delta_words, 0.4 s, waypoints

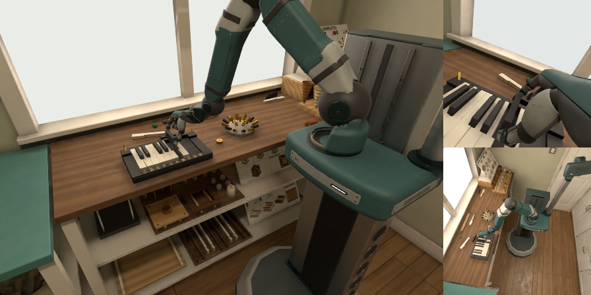R -189 491 856, -46 88 -10, -50 -17 85, 45, tips 15 6 124, 15 87 125, 7 45 63. Base. Camera 574, 0 54 84, 100 0 0

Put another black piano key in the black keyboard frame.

R left 1 down 31 away 2 tipnear 1 cw 1 tipleft 1 close 15t501510500i500491500m500500500 B500500500
